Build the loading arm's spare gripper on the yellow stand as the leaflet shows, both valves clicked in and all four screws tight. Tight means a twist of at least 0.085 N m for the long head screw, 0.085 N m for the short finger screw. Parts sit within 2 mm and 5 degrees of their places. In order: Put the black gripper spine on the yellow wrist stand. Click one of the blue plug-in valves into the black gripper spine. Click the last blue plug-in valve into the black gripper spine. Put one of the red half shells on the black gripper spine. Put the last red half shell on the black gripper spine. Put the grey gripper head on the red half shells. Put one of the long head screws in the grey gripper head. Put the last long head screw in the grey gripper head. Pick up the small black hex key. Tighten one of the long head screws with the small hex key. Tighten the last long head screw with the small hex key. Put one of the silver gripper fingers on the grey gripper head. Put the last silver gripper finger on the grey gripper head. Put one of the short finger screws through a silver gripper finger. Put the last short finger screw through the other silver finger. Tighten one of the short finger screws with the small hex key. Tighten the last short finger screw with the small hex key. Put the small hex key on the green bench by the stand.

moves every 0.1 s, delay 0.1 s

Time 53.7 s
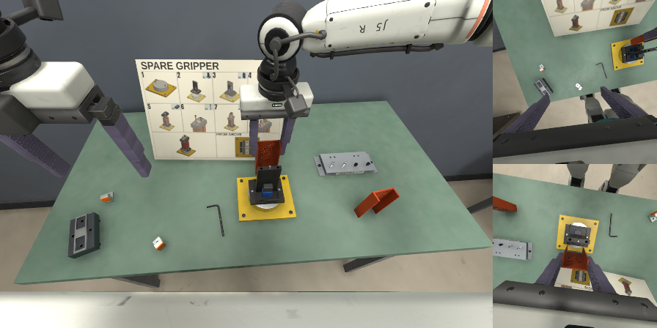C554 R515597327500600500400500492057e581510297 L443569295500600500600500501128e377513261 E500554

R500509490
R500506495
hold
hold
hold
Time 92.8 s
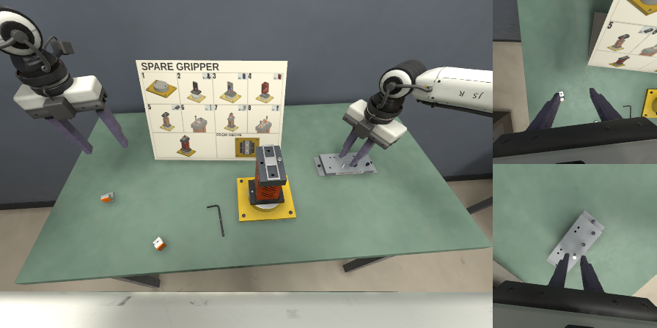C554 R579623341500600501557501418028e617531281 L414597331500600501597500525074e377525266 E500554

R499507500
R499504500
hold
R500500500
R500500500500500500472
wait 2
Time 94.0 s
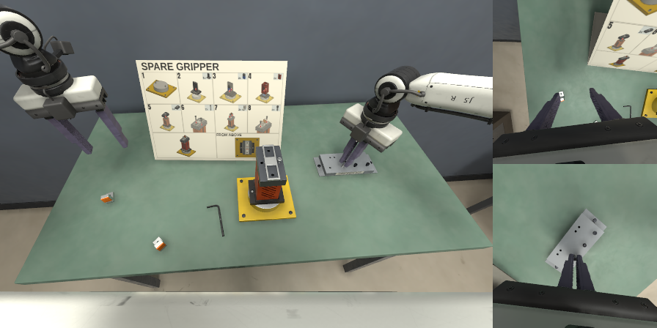C554 R579626341500600500557500418008e616532282 L414597331500600501597500525074e377525265 E500554

R499484500
R499482500e502489498 Le500500500
R500485499
R501492499
hold
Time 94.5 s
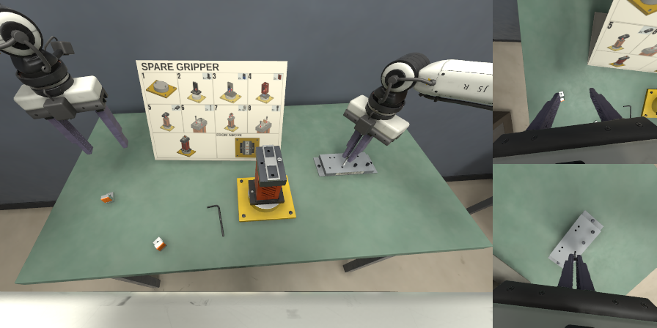C554 R578619341500600500557500418008e617529281 L414597331500600501597500525074e377525265 E500554

hold
hold
R492493497500497500500
R483485494500492500500
R473477491500488500500
R467472489500486500500
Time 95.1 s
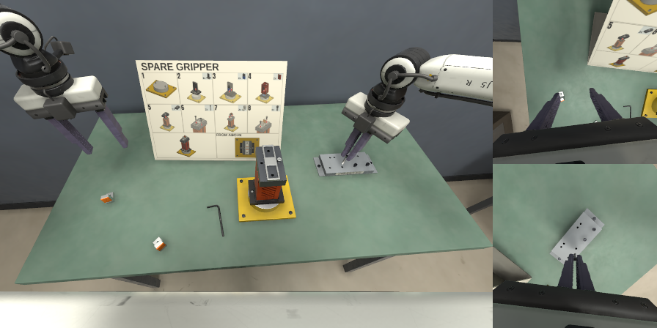C554 R575615340500600500561500421008e616527281 L414597331500600501597500525074e377525265 E500554

R464470487500484500500
R463470486500483500500
R463471485500484500500
R462471486499484501500e484483510
R462470486499484501500
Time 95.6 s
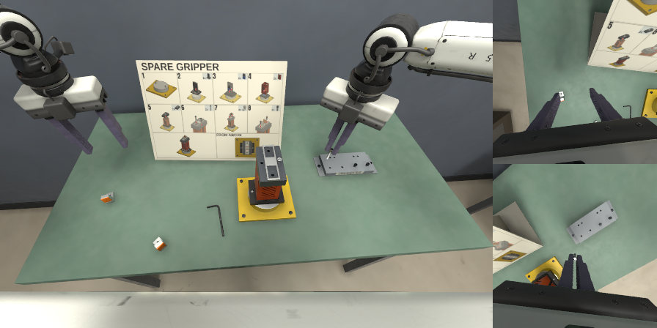C554 R556600333500600501581501442008e612520284 L414597331500600501597500525074e377525265 E500554

R462469485500484500500
R463468485500483500500
R465468485500483500500
R464469485500484500500
R462472485500484500500
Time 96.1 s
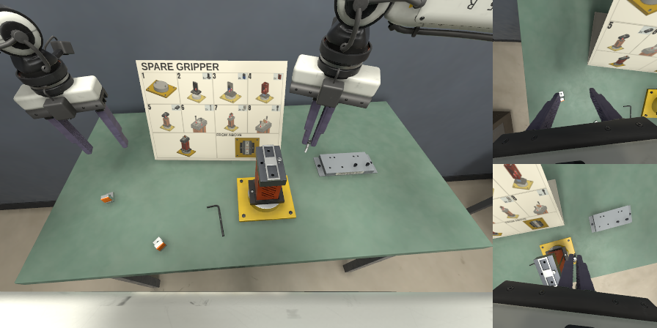C554 R536582325500600501595501470008e602511289 L414597331500600501597500525074e377525265 E500554

R460483486499482500500
R460494487499481500500e471494511
R465505488500484501500e475497509
R472511491501488501500e481503508
R484515494500493501500e489507506
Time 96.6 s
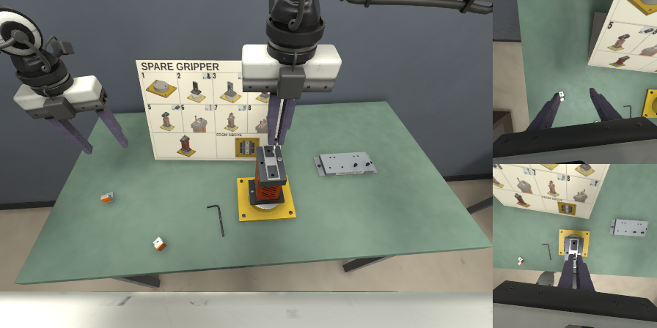C554 R515575317500600501600500502008e587506294 L414597331500600501597500525074e377525265 E500554

R494514498
R499509499
R500503500
hold
hold
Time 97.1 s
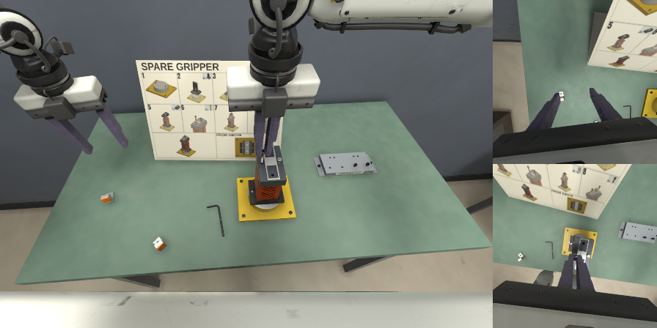C554 R511581315499600501600501508008e584509296 L414597331500600501597500525074e377525266 E500554

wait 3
R500501500
R500502501500501499500
R500503501
R500503501
R500503500
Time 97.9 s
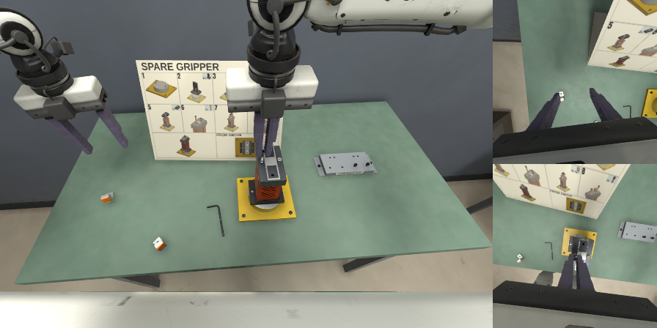C554 R511582316500600501600500507008e583509296 L414597331500600501597500525074e377525265 E500554

R500503500
R500503500
R500503500
R500504500
R500504501
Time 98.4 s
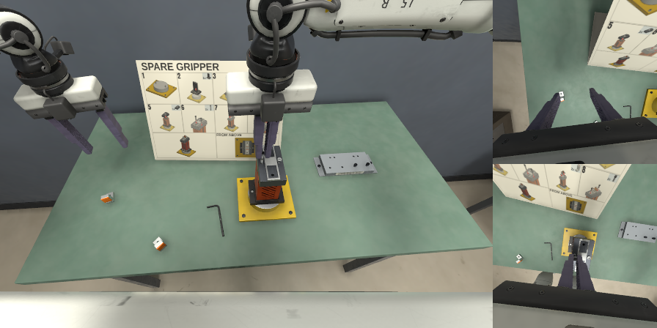C554 R511583316500600501600500508008e583510297 L414597331500600501597500525074e377525265 E500554

R500504501
R500504500
R500505500
R500505500
R500505500
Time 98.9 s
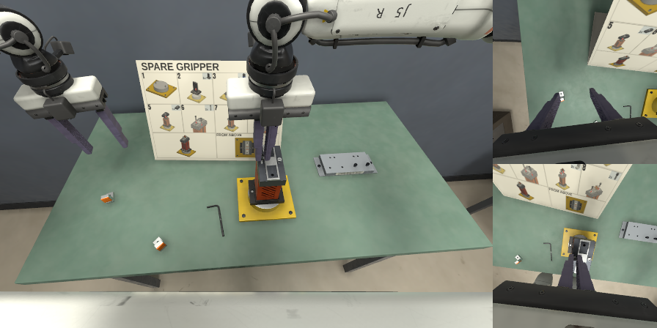C554 R511586316500600501600500508008e583511297 L414597331500600501597500525074e377525265 E500554

R501504500
R500504500
R500505500
R499505500
R499505500
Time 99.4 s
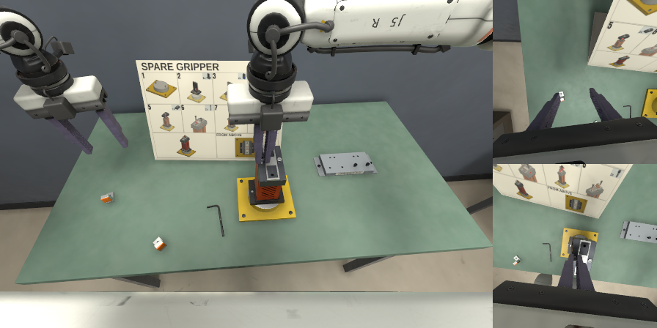C554 R511588316500600501600500508008e583513297 L414597331500600501597500525074e377525265 E500554

R500505500
R500504500
R500500500
hold
hold
